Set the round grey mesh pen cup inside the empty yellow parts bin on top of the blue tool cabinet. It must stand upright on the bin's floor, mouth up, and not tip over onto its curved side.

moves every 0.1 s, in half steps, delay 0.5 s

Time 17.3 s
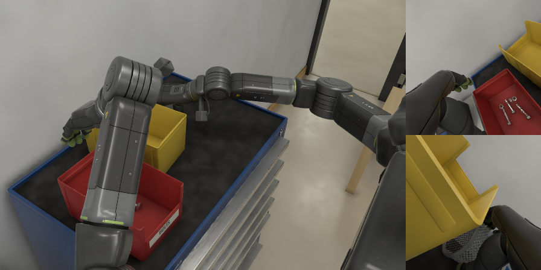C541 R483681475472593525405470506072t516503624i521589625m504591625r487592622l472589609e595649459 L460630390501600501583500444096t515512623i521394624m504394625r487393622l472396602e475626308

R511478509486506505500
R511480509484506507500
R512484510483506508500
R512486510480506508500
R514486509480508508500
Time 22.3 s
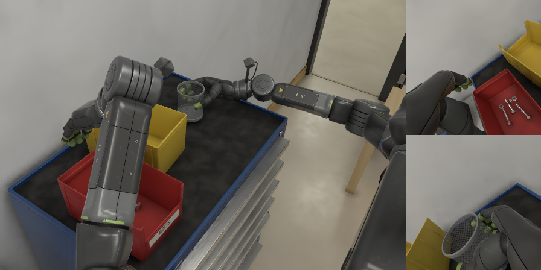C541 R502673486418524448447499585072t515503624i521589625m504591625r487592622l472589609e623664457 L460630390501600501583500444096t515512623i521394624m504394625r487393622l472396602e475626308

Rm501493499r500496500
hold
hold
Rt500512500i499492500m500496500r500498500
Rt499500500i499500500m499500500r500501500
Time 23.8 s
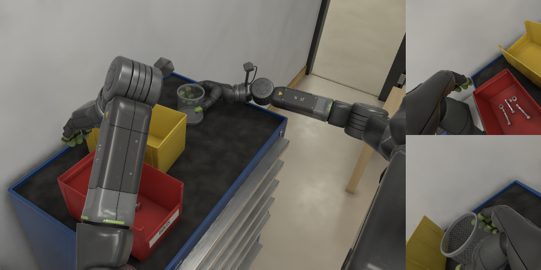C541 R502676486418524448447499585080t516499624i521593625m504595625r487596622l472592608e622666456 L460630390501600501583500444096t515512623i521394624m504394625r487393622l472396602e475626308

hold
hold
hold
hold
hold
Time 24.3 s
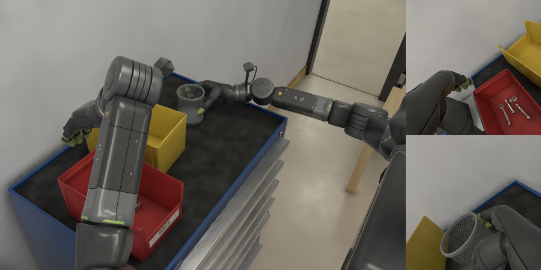C541 R502676486418524448447499585096t515488623i521604625m504606625r487607622l472605602e622666456 L460630390501600501583500444096t515512623i521394624m504394625r487393622l472396602e475626308

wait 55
R503496497
R504496499501500499500
R506494500503500497500
R507492502504498496500
R507490502506498495500
R510490502507496493500
R510490502509496492500
R513486505512496489500
R511484506513496488500
R513482505513494485500
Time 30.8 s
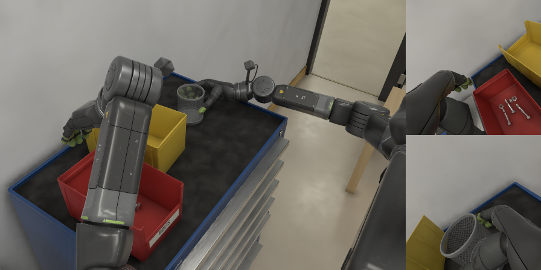C541 R504675487419527449446498584096t515488623i521604625m504606625r487607622l472605602e623664457 L460630390501600501583500444096t515512623i521394624m504394625r487393622l472396602e475626308

R513482505515494483500
R511478503517492484500
R510476502519492482500
R508474503520492481500
R507472502522492479500
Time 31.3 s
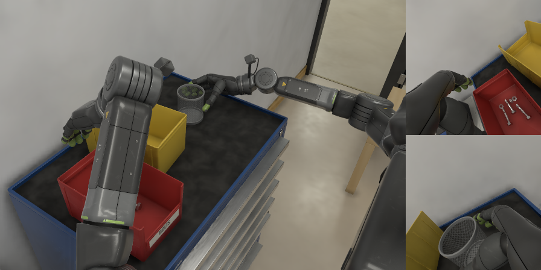C541 R506673489424540449442495582096t515488623i521604625m504606625r487607622l472605602e624659459 L460630390501600501583500444096t515512623i521394624m504394625r487393622l472396602e475626308

R504472499520490478500
R503472497522490477500
R499470496525490477500
R496470493525490477500
R493470490525490477500
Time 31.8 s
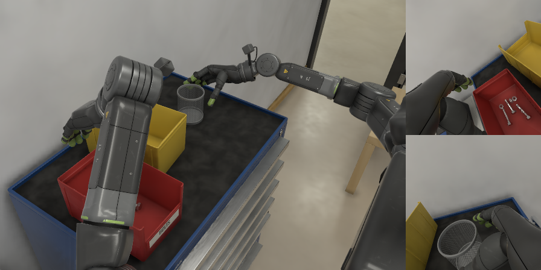C541 R509668490435559452436492577096t515488623i521604625m504606625r487607622l472605602e623652461 L460630390501600501583500444096t515512623i521394624m504394625r487393622l472396602e475626308

R489474488525490474500
R485476487525490474500
R483480485523490475500
R482486484525490477500
R481490482525490477500
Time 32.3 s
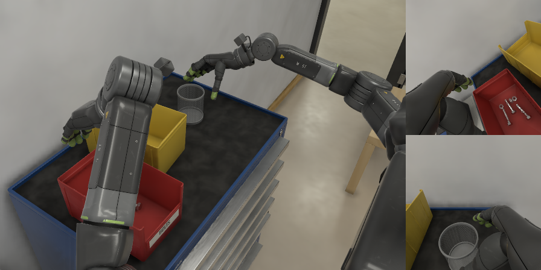C541 R509663490453579461428491569096t515488623i521604625m504606625r487607622l472605602e618645463 L460630390501600501583500444096t515512623i521394624m504394625r487393622l472396602e475626308

R481492482523492478500
R482494484522492479500
R483498485520492481500
R486500488519492482500
R489500488516494482500
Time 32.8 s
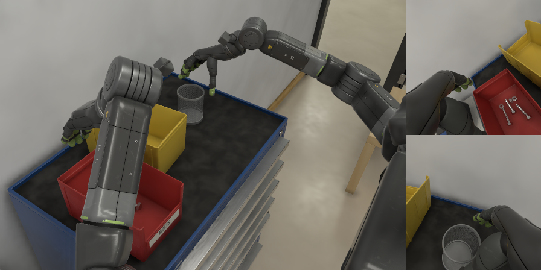C541 R506660488474594476421493561096t515488623i521604625m504606625r487607622l472605602e607640463 L460630390501600501583500444096t515512623i521394624m504394625r487393622l472396602e475626308

R489500488515494486500
R490500490512494489500
R493502493510496490500
R496498493507498493500
R497498494504498496500
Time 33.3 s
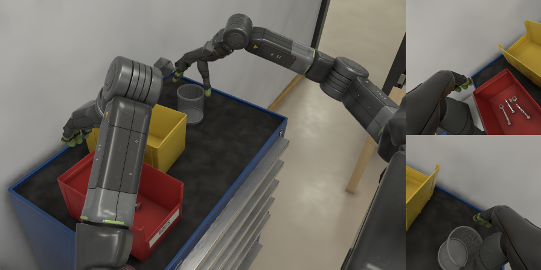C541 R502660486491599492416497555096t515488623i521604625m504606625r487607622l472605602e599636462 L460630390501600501583500444096t515512623i521394624m504394625r487393622l472396602e475626308

R500498494
hold
hold
hold
hold
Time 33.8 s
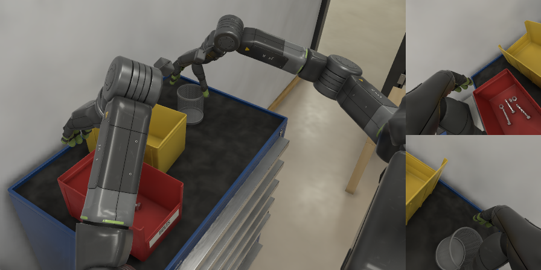C541 R501661484499600499414499552096t515488623i521604625m504606625r487607622l472605602e595634461 L460630390501600501583500444096t515512623i521394624m504394625r487393622l472396602e475626308

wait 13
R500500497
R500506497
R500514497
R500520497
R500524500
R500526500
R501526499
R500522497
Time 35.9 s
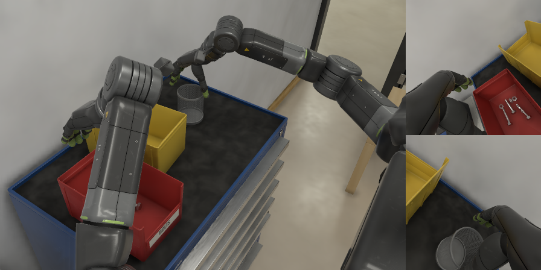C541 R501662484499600499414500551096t515488623i521604625m504606625r487607622l472605602e595635461 L460630390501600501583500444096t515512623i521394624m504394625r487393622l472396602e475626308

R500516497
R500510497501500499500
R501504499
hold
R500498497
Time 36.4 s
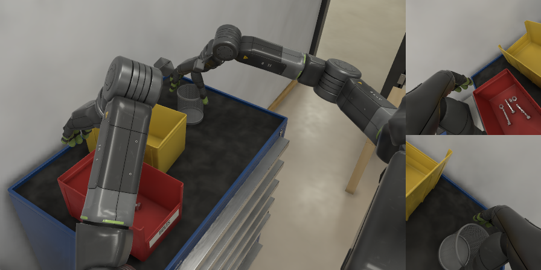C541 R501669485499600499414500551096t515488623i521604625m504606625r487607622l472605602e596638461 L460630390501600501583500444096t515512623i521394624m504394625r487393622l472396602e475626308

hold
hold
hold
hold
hold
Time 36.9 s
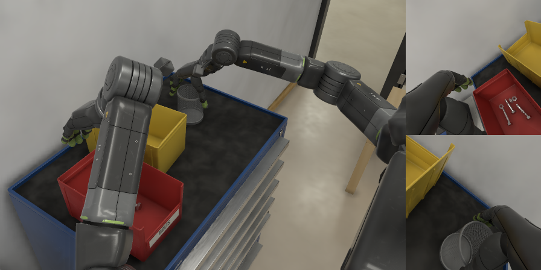C541 R501671485500600499414500551096t515488623i521604625m504606625r487607622l472605602e596639461 L460630390501600501583500444096t515512623i521394624m504394625r487393622l472396602e475626308

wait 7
Rt500510501i500495500m500494500r500494500l500496503
Rt500516501i500489500m500489500r500489500l500492505
Rt500515501i500490500m500488500r500489500l500492504
Rt500512500i500493499m500488500r500489500l500491504
Rt500506500i500492499m500488500r500489500l500493503
Rt500505500i500499500m500499500r500494500
Rt500516500i500496501m500499500
Rt500528498i500492501m500497500r500498500
Rt500529497i499488500m500493500
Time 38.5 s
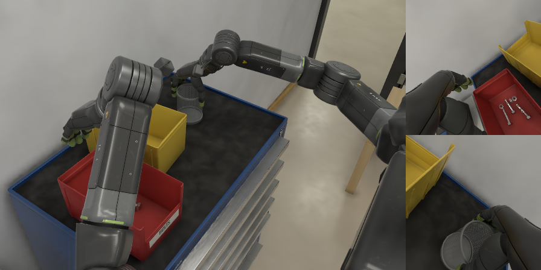C541 R501671485500600499414500551075t515503624i521592626m504594625r487595622l472596606e596639461 L460630390501600501583500444096t515512623i521394624m504394625r487393622l472396602e475626308

Ri499486500m500491500l500499500
Rt500526497m500490499
hold
hold
R500494497
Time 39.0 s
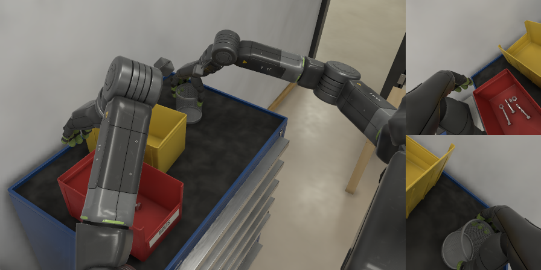C541 R501671485500600499414500551070t516507625i521591626m504594625r487590622l472590609e596639461 L460630390501600501583500444096t515512623i521394624m504394625r487393622l472396602e475626308

R502490496
R502484496
R502478496
R500474497
R500472497
R500472497t499526497m501491500r501495500
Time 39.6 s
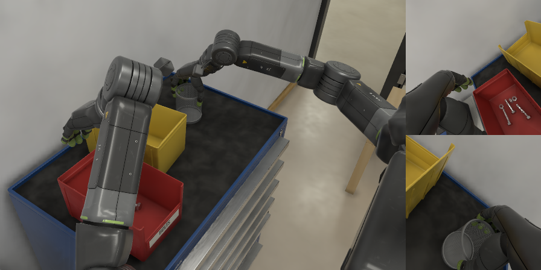C541 R500671485500600499414500551070t516507625i521591626m503593625r487590622l472589609e596638461 L460630390501600501583500444096t515512623i521394624m504394625r487393622l472396602e475626308

R500472497
R502476496
R502476496
R500482497
R500486497
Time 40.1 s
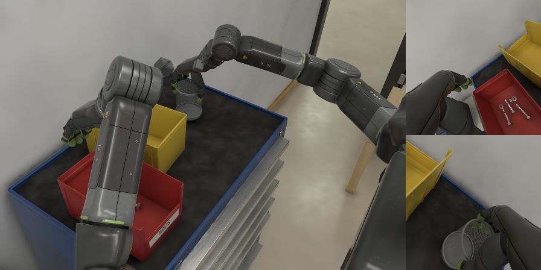C541 R501666485500600499414500551070t516507625i521591626m503593625r487590622l472589609e595636461 L460630390501600501583500444096t515512623i521394624m504394625r487393622l472396602e475626308

hold
R502494496
hold
hold
R500494497
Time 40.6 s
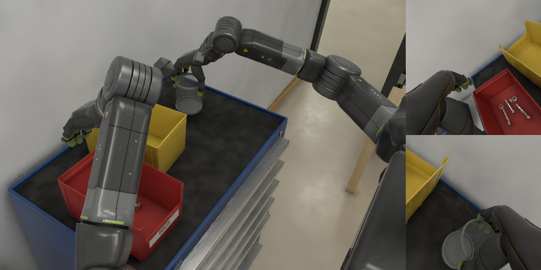C541 R500661485500600499414500551070t516507625i521591626m504593625r487590622l472589609e594634461 L460630390501600501583500444096t515512623i521394624m504394625r487393622l472396602e475626308

hold
R500490497
R502486496
R502482496
R502480496
R500476497t498526497
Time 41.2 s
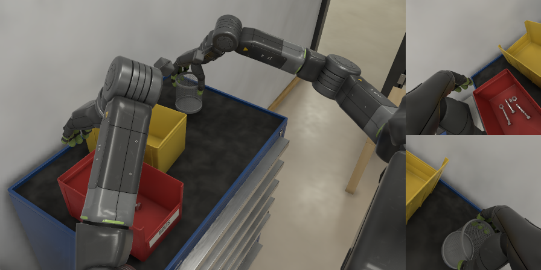C541 R500661485500600499414500551070t516507625i521591626m504593625r487590622l472589609e594634461 L460630390501600501583500444096t515512623i521394624m504394625r487393622l472396602e475626308

R500472497500498500500
R500470497
R500468497
R499466496
R499464496501498501500
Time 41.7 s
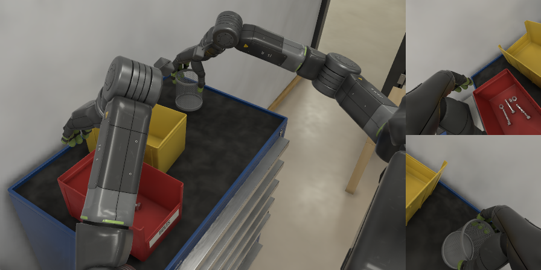C541 R501657484500600499414500551070t515507625i521591626m504593625r487590622l472589609e594633461 L460630390501600501583500444096t515512623i521394624m504394625r487393622l472396602e475626308

R497462494
R496460493500498500500
R495458491t501526497
R493458490500498500500
R490458487
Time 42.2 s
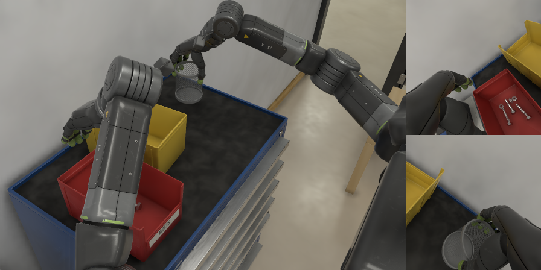C541 R500650484499600499414500550070t514507625i521590626m504593625r487590622l472589609e592629461 L460630390501600501583500444096t515512623i521394624m504394625r487393622l472396602e475626308

R486458483
R484460480500498500500
R478464474
R477470470501498499500
R473476465
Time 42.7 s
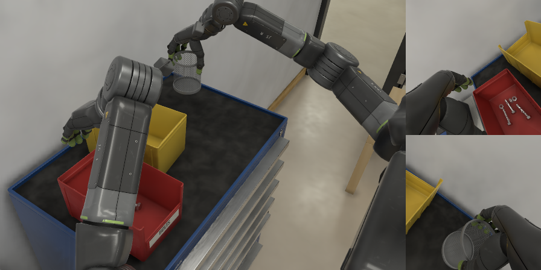C541 R498641483499600499413500549070t515507625i521591626m504593625r487590622l472589609e589624459 L460630390501600501583500444096t515512623i521394624m504394625r487393622l472396602e475626308

R471480464501498501500
R471486464
R470490462500498500500
R470492462500498500500
R470494462
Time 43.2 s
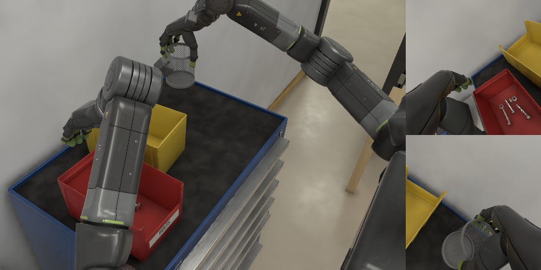C541 R493633477500600499412500548070t515507625i521591626m504593625r487590622l472589609e582619456 L460630390501600501583500444096t515512623i521394624m504394625r487393622l472396602e475626308

R473496462501498501500
R473498462500498500500
R470498462500498500500
R471500464500498500500
R473502462
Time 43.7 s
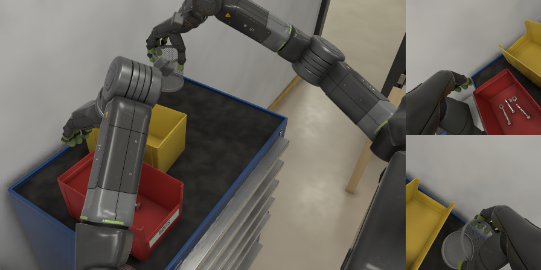C541 R485631468499600499411500546070t515507625i521591626m504593625r487590622l472589609e576617452 L460630390501600501583500444096t515512623i521394624m504394625r487393622l472396602e475626308

R474502464500498500500
R476502465500498500500
R478504468
R480504470500498500500
R480504473
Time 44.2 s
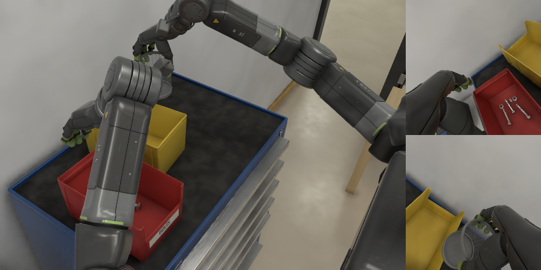C541 R478632460499600499411500545070t515507625i521591626m504593625r487590622l472589609e569617448 L460630390501600501583500444096t515512623i521394624m504394625r487393622l472396602e475626308

R481504474501498501500
R484504474
R485504476
R485504478500498500500
R486504480
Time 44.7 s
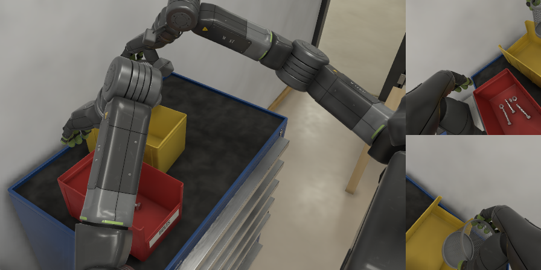C541 R472633452500600499410500543070t515507625i521591626m504593625r487590622l472589609e564616444 L460630390501600501583500444096t515512623i521394624m504394625r487393622l472396602e475626308

R489504483
R493502484
R493502487
R496500490
R499500493
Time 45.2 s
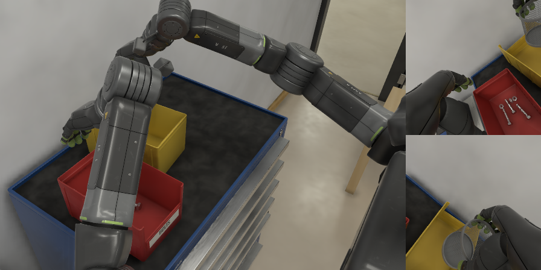C541 R467635447499600499409500542070t515507625i521591626m504593625r487590622l472589609e561617441 L460630390501600501583500444096t515512623i521394624m504394625r487393622l472396602e475626308

R500498494
hold
R501496499
Rt502526497i498486500r502495500
hold
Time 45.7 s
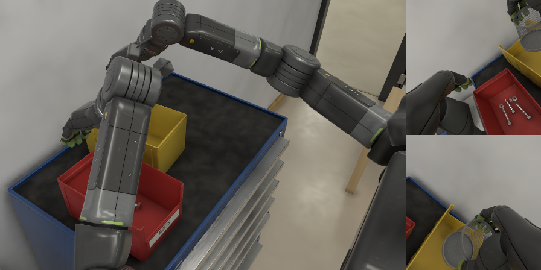C541 R465636444499600500409500542070t515507625i521591626m504593625r487590622l472589609e559617439 L460630390501600501583500444096t515512623i521394624m504394625r487393622l472396602e475626308

hold
R503500497
R501504499
R501514499
R503520500t499526497m501491499
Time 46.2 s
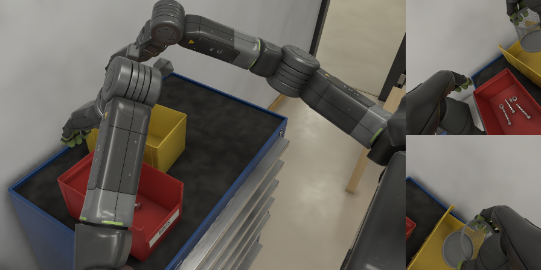C541 R465636444499600500409500542070t516507625i521591626m504593625r487590622l472589609e559617439 L460630390501600501583500444096t515512623i521394624m504394625r487393622l472396602e475626308

R504526499
R503530500
R503534500
R503536500
R504538499
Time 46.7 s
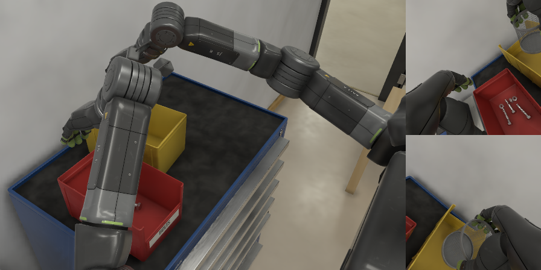C541 R465639444500600500409500542070t516507625i520591626m504593625r488590622l472589609e559618440 L460630390501600501583500444096t515512623i521394624m504394625r487393622l472396602e475626308

R503540497
R503538497
R501540499
R501536499
R501536499
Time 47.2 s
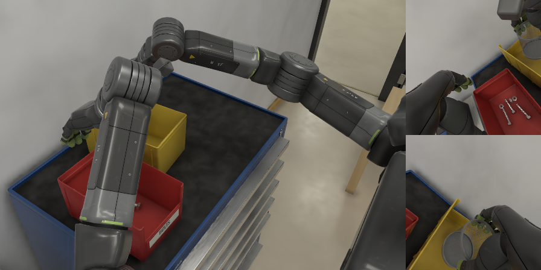C541 R465649444499600500409500542070t516507625i520591626m504593625r488590622l472589609e561623442 L460630390501600501583500444096t515512623i521394624m504394625r487393622l472396602e475626308

R503532497
R503532497
R501528499t498526497i499487500
R503524500
R503520500
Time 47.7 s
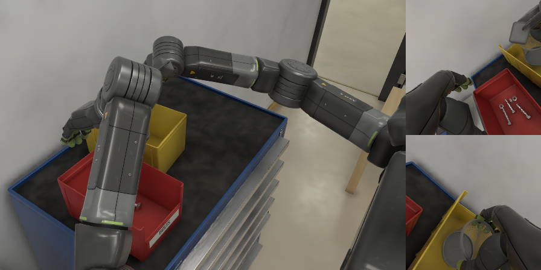C541 R465659444499600500409500542070t516507625i520591626m504593625r488590622l472589609e562629444 L460630390501600501583500444096t515512623i521394624m504394625r487393622l472396602e475626308

R503518500
R501514499
R503512497
R503508497
R503504497
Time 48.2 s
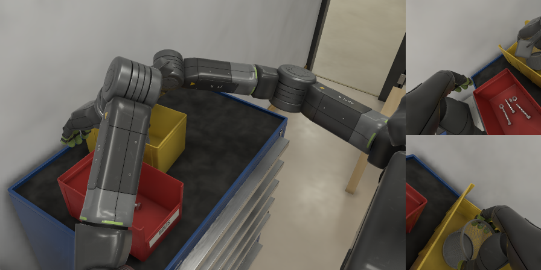C541 R465666444499600500409500542070t515507625i521590626m504593625r488590622l472589609e563633444 L460630390501600501583500444096t515512623i521394624m504394625r487393622l472396602e475626308

R501502499
hold
R501500499
hold
hold
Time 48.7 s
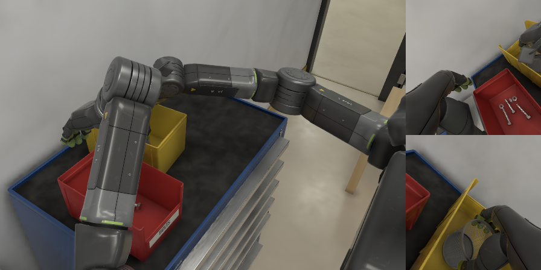C541 R465670444499600500409500542070t515507625i521590626m504593625r488590622l472589609e563634445 L460630390501600501583500444096t515512623i521394624m504394625r487393622l472396602e475626308

Rt501526497r500495500
Rt500520498i499490500m501493499r500496500
Rt500507500i500497500m500498500r500499500
Rt500499500i500501500m500501500r501501500
Rt500499500i500501500m500501500r501502500l500502500
Rt500499500i500502500m500502500r500502500l500503499
Rt500498500i500502500m500502500r500503500
Rt500493500i500506500m500505500r500505500l500506498
Rt500487499i500510499m500510500r500509500l500510496
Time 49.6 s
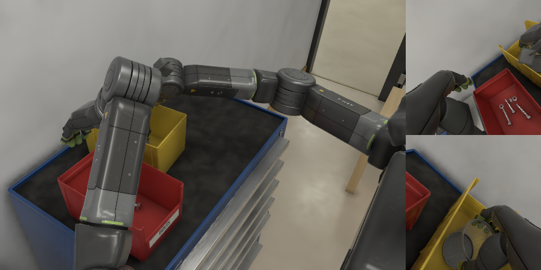C541 R465670444499600500409500542074t515505624i521592626m504595625r487591622l472590609e563634444 L460630390501600501583500444096t515512623i521394624m504394625r487393622l472396602e475626308

Rt500487499i500509499m500509500r500509500l500510495
Rm500505500r500507500
Rt501498500i500501500m500499500
Rm500499500
Rm500499500
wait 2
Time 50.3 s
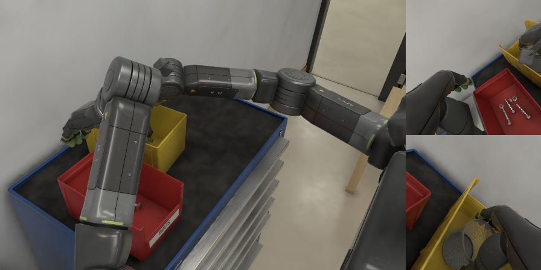C541 R465670444499600500409500542096t514490624i521604625m504606625r487603622l473601604e563635444 L460630390501600501583500444096t515512623i521394624m504394625r487393622l472396602e475626308

R501494499
R501490499
R501482499
R503474500
R504466499
R504460499500502500500
R501454499
R501450499500502500500
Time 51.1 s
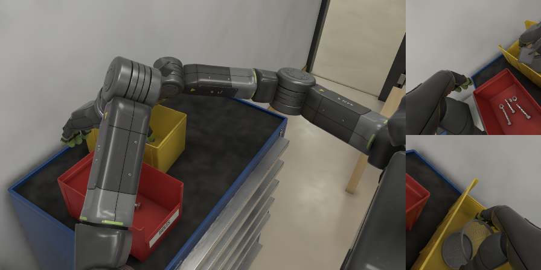C541 R465669444499600500409500542096t515490624i521604625m504605625r487605622l473601604e563634444 L460630390501600501583500444096t515512623i521394624m504394625r487393622l472396602e475626308

R501444499500502500500
R504440499
R506436500500502500500e493474490
R513436505500504500500e496476493
R522436509
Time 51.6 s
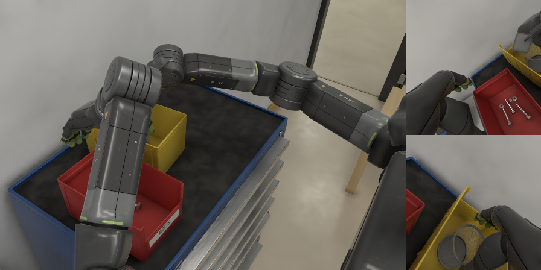C541 R465659444499600500410500543096t515490624i521604625m504605625r487605622l473601604e562629444 L460630390501600501583500444096t515512623i521394624m504394625r487393622l472396602e475626308

R535438514
R549446520500502500500
R557454523500504500500
R560462526
R563470526500502500500
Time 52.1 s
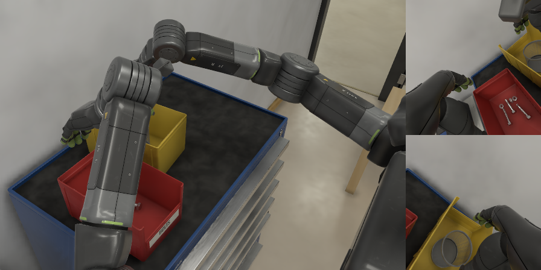C541 R467644445499600499411500545096t515490624i521604625m504605625r487605622l473601604e561622442 L460629390501600501583500444096t515512623i521394624m504394625r487393622l472396602e475626308

R566478526500502500500
R566482526500504500500
R564486527
R563488526499502499500
R560490523499502499500
